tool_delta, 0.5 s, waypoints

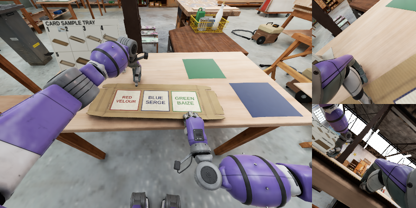R 134 412 241, 1 62 78, -1 -78 62, 0, tips 15 41 124, 20 53 125, 5 53 125, -12 52 122. L -109 421 515, -1 95 -32, -3 -32 -95, 44, tips 14 16 121, 20 -41 116, 5 -44 116, -11 -45 114. Base. Camera 1273, 0 78 62, 100 0 0

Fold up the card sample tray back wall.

R500497503499501501500t503534481i499486494m500490495r501496498 L499500501500500500499t500500500i500501499m500500499r500500500 B500500500
